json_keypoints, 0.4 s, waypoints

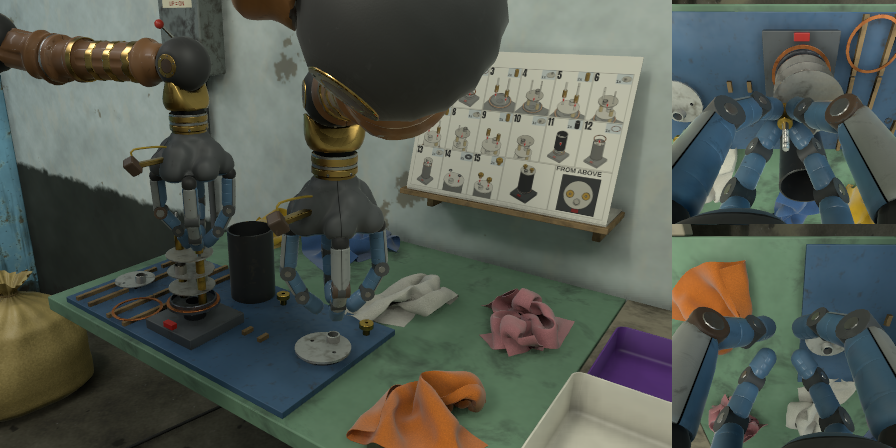R 510 -326 170, 0 0 -100, 71 71 0, 30, tips 0 -25 179, 24 0 179, -1 25 179, -25 0 179. L 521 -25 190, 0 0 -100, -71 71 0, 12, tips 0 16 180, 15 1 179, 0 -15 180, -17 1 180. Base. Camera -64 -776 540, 74 58 -33, 61 -79 0
{"right": {"points": [509.8, -326.6, 289.8, 492.2, -343.9, 169.7, 527.4, -308.5, 169.9], "thumb": [0.0, -24.6, 178.6], "index": [24.4, 0.1, 178.6], "middle": [-0.6, 24.9, 178.6], "ring": [-24.6, -0.4, 178.6]}, "left": {"points": [521.2, -25.5, 309.9, 509.6, -14.0, 189.9, 532.4, -36.7, 189.9], "thumb": [0.0, 16.4, 180.1], "index": [15.0, 0.7, 179.5], "middle": [-0.2, -15.4, 179.5], "ring": [-16.6, 0.9, 179.5]}, "base": [0.0, 0.0, 0.000]}

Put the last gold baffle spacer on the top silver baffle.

{"right": {"index": [24.5, 0.0, 178.6], "middle": [-0.6, 25.7, 178.2], "ring": [-24.7, -0.4, 178.6]}, "left": {"points": [521.3, -25.5, 310.0, 505.7, -10.2, 190.0, 536.4, -40.9, 189.9], "thumb": [0.0, 24.3, 178.6], "index": [23.1, -0.4, 178.5], "middle": [-0.2, -22.3, 178.5], "ring": [-24.4, -0.1, 178.7]}}
